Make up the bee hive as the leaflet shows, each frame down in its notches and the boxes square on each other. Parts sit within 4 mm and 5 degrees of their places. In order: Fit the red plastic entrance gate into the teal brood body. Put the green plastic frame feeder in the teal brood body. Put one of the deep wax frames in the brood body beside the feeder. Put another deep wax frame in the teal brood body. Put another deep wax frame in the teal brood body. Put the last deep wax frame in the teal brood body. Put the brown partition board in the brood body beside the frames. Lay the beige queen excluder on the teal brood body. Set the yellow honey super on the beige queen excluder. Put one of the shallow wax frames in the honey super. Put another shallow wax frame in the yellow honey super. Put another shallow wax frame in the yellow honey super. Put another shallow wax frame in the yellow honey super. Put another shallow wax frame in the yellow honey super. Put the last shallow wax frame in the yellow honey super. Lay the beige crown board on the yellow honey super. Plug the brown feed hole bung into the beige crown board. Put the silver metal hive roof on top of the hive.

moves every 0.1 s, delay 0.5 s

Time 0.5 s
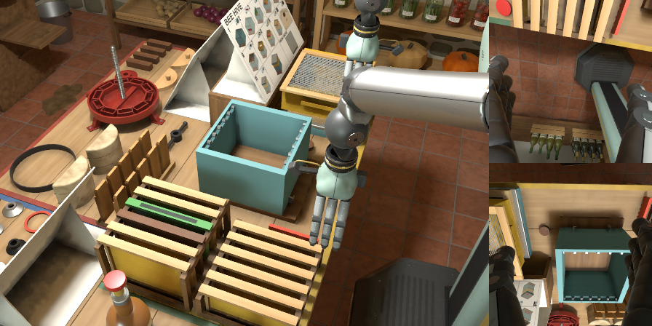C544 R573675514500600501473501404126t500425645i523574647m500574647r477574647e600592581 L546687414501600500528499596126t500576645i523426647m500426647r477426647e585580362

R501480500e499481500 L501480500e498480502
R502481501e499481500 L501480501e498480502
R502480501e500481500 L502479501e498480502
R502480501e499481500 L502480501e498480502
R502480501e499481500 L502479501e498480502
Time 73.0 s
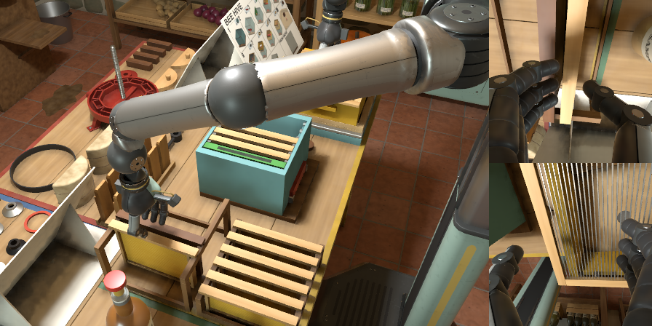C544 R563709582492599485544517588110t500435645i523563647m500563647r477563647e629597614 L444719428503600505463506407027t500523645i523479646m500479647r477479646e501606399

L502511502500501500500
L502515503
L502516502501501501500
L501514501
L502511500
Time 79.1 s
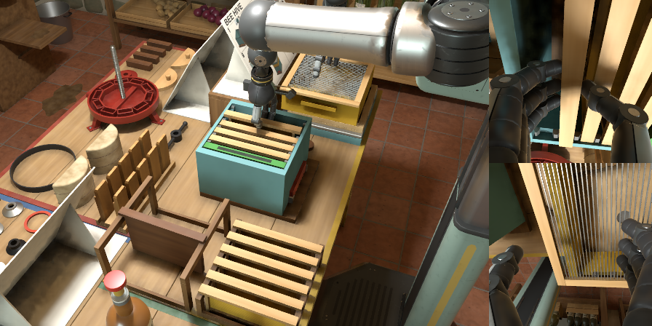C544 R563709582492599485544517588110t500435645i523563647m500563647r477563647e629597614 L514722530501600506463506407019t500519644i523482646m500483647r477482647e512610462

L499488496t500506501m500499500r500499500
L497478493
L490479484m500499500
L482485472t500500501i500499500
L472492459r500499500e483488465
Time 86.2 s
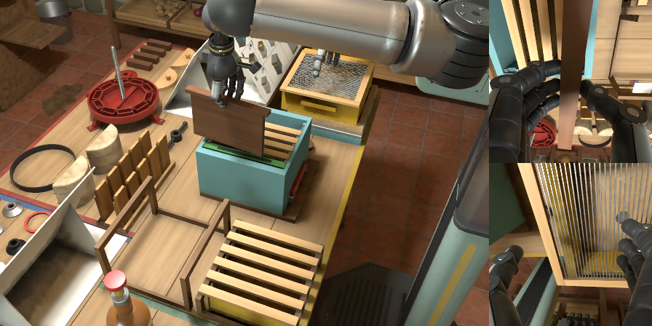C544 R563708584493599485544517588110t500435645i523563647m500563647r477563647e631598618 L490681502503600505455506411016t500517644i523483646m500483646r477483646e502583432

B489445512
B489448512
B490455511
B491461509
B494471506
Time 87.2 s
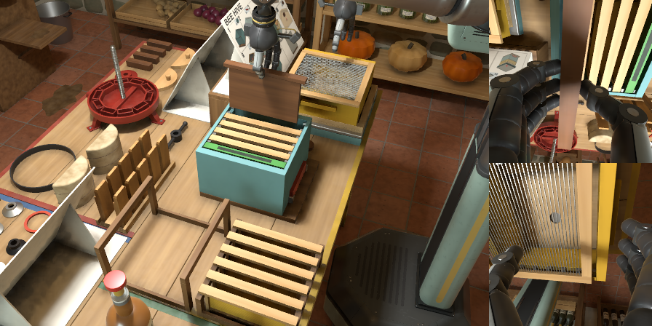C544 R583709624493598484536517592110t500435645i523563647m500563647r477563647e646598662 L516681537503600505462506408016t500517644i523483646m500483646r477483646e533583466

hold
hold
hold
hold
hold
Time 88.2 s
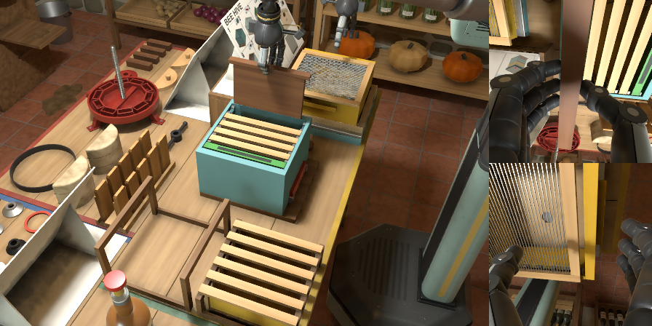C544 R583709626494598484536517592110t500435645i523563647m500563647r477563647e646598664 L517681539503600505463506407016t500517644i523483646m500483646r477483646e534583467

L500546498
R501499499 L500546498
L501540498e501522512
L502531498e501517511
L501521499
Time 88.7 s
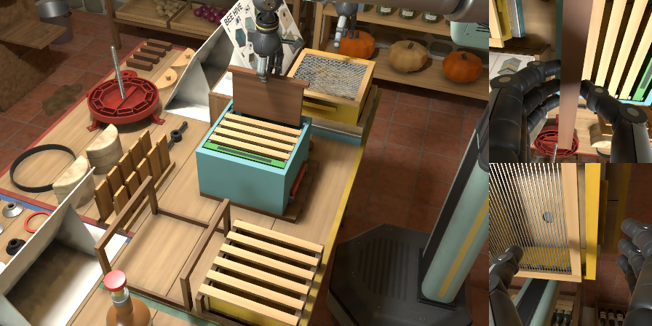C544 R583709626494598484536517592110t500435645i523563647m500563647r477563647e646598664 L517692537503600505463506407016t500517644i523483646m500483646r477483646e533591468

L502518498t500485494i500510497m500509497r500510497
L501514499t500495498i500503499m500503499r500503499
L501512499500500500500t500501500i500499500m500499500r500499500
L501507499
Li500499500m500499500r500499500
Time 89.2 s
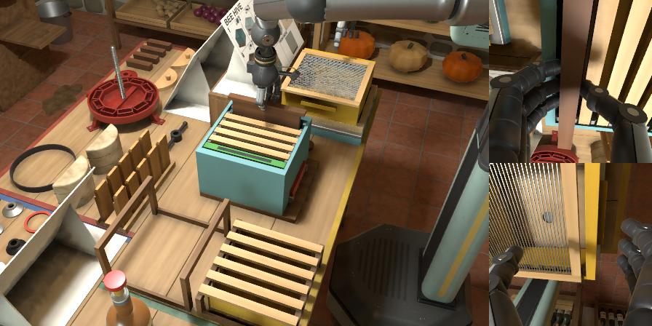C544 R583709626494599484536517592110t500435645i523563647m500563647r477563647e647598664 L517715537503600505463506407016t500517644i523483646m500483646r477483646e534603472

Lt500501500i500498500m500498500r500498500
Lt500502500i500497500m500497500r500497500
Lt500503500i500496500r500496500
Lm500496500
Li500496501r500496501
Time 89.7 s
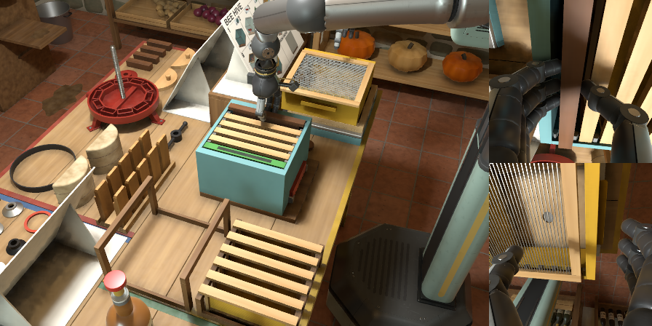C544 R583709626494599484536517592110t500435645i523563647m500563647r477563647e646598664 L516720537503600505463506407019t500519644i523482646m500482646r477482646e535607474

Lt500504500i500496501m500496501r500496501
Li500496501m500496501r500495501
L501494499t500504501
L501482499t500504501i500496501
L504474502t500505501i500495501m500495501r500494501
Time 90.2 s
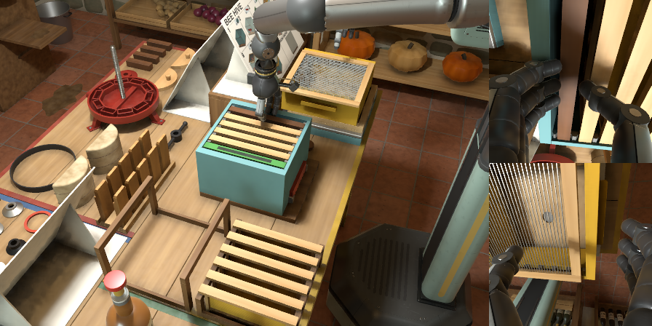C544 R583709626494599484536517592110t500435645i523563647m500563647r477563647e646598664 L516720537503600505463506407021t500519644i523481646m500481645r477481646e535607474

L511471507501500500500t500508501i500493500m500493500r500494500
L524479515503500499500t500510501i500491500m500491500r500492500
L539490525505500498500t500512501i500490500m500490500r500490500
L549499533505500497500t500512500i500489500m500489500r500489500e502507516
L554501537506500497500t500513500i500488500m500488500r500488500e503509521
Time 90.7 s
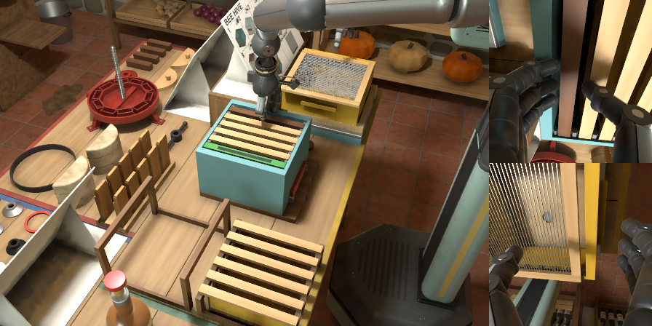C544 R583709626494598484536517592110t500435645i523563647m500563647r477563647e647598664 L517715537503600505463506407028t500523644i523477647m500477646r477477647e534603472

L555502538506500498500e505514522
L554503537507500498500m500495500e506516522
L546504530506500498500e506514519
L533504521504500498500
L520503512503500499500
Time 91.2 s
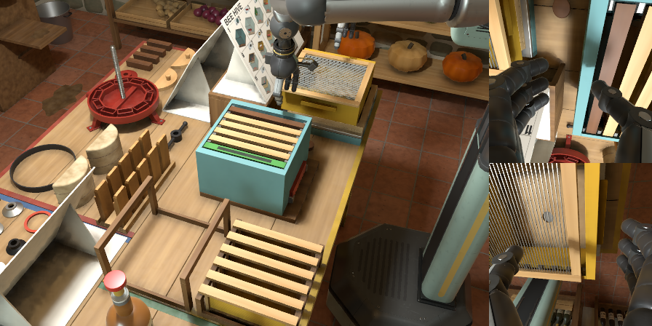C544 R583709626494599484536517592110t500435645i523563647m500563647r477563647e647598664 L539709553506599514463515408059t500538645i523462647m500462647r477462647e535603477

L508501503
hold
hold
hold
hold
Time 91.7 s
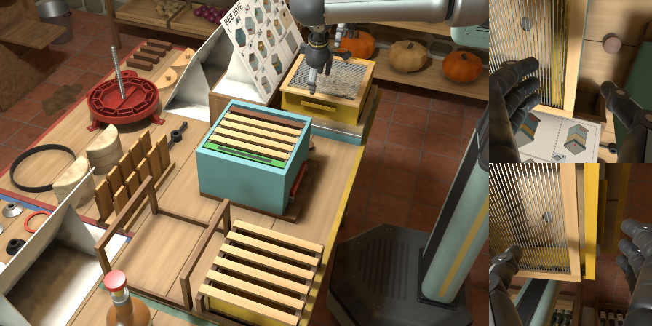C544 R584709626494598484536517592110t500435645i523563647m500563647r477563647e646598664 L560711568509597522464524410069t500544645i523457647m500457647r477457647e537610486

R500504498 L501509500
R500509498 L502518502
R499511497 L503524504500500499500
R499513497 L504524506
R499515496 L506518509
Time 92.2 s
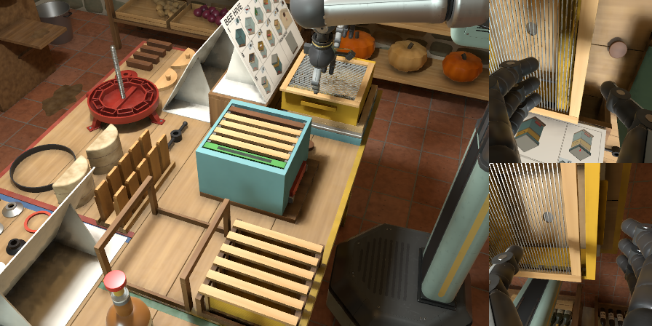C544 R583709626494599484536517592110t500435645i523563647m500563647r477563647e646598664 L560711568509597523464524410069t500544645i523457647m500457647r477457647e537610486

R500516496500500499500 L506510511
R499514495 L506503513
R499512494 L507500513e506499517
R498509493 L507499513
R499506494 L506499512
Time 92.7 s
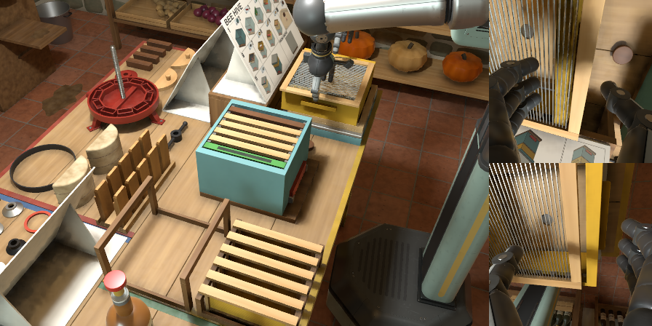C544 R583715625494599484536517592110t500435645i523563647m500563647r477563647e642600663 L562722571510597522464525410069t500544645i523457647m500457647r477457647e541618490

R498503493 L505499509
R497500491 L503499506
R498499491 L503499505t500499500
R499499493 L504499506
Rr500499500 Lt500496500
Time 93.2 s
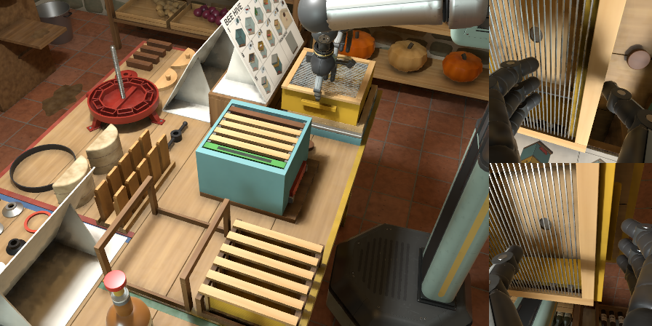C544 R582722623495599484536517592110t500435645i523563647m500563647r477563647e637603662 L565723579510597522464525410070t500545645i523457647m500457647r477457647e544619498

Rr500497500
R500498497i500496501m500497501 L502499502501501500500t500492500
Rm500496501r500496500 Lt500490500
Lt500489500
R499498497i500495501m500495501r500495501 L502498501t500488500
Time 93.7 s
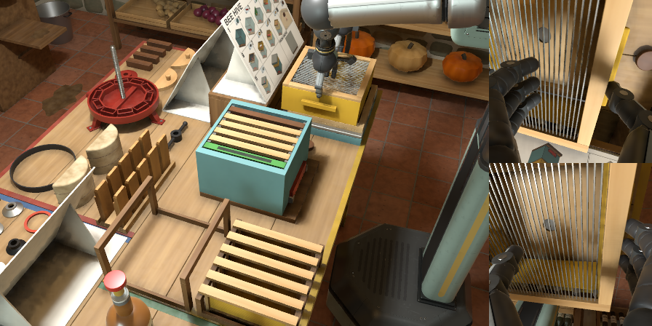C544 R581723620495599484536516592113t500435645i523566646m500566646r477566646e635604661 L566723582510597522464524410075t500550645i523457647m500457647r477457647e545619501

R499493496 L502493500t500487500
R498487493i500494501m500494501 L501488498t500487500
R494485482r500494502 L497486488t500486499
R489486470i500493501m500493501e478495495 L493485476t500486499
R484484459r500493502 L487484465t500486499
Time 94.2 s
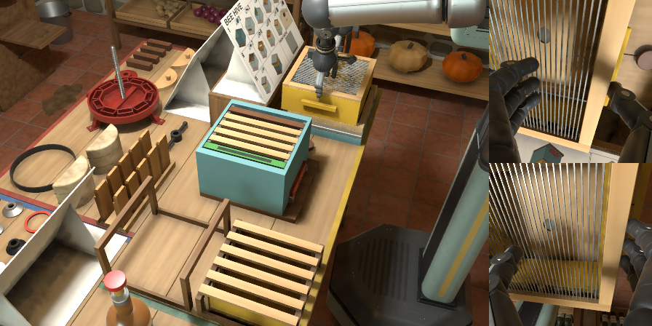C544 R581723620495599484536517592113t500435645i523565646m500565646r477565646e635604661 L566723582510597521464524410075t500550645i523457647m500457647r477457647e545619501

R480484451500499500500i500492502m500492502r500492502 L483484458t500486499
R477486447i500492502 L481486454t500486499e486486455
R476489447m500492502r500492502 L480489453t500485499e489485455
R474493446i500491502m500492502 L478493453e493489454
R472496445m500492501r500492501 L476496452t500485499e496491452
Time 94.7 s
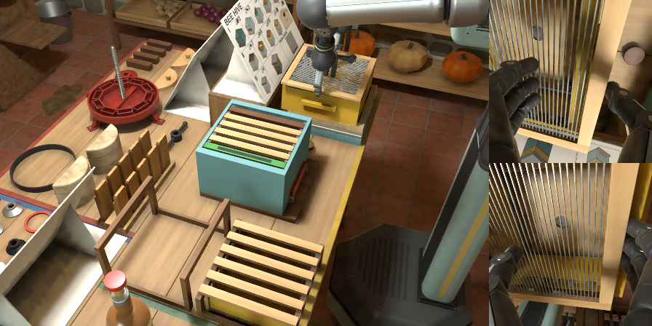C544 R577716610495599485536516592112t500435645i523565646m500565646r477565646e628601660 L562717572509597522463524410072t500547645i523457647m500457647r477457647e540615490

R472497445m500491501 L475497453t500485499e499491453
R471497444r500492501 L475497452t500485499e502492454
R471497444i500492502m500492502 L476497451t500484499e505492455
R471497444i500492502r500492502 L475498452e507491458
R471498444 L475498452e509492461
